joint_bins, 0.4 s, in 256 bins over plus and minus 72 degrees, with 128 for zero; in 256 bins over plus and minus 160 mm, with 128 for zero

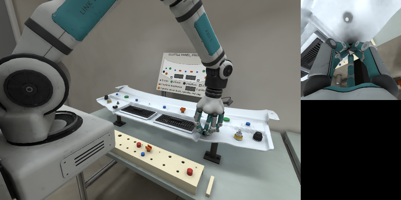R joints 32 34 102 2 47 148, 505 -272 172, -4 6 -100, -100 2 4, 26, tips 0 -24 146, 17 -6 146, 12 16 146, -12 16 146, -16 -6 146. Torso joints 752. Base. Camera -66 -357 485, 80 50 -33, 53 -85 1

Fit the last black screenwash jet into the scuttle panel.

128 132 128 128 125 128 18 128 128 128 128 128 128 128 128 128 127 128 128 128 128 128 128 128 128 128
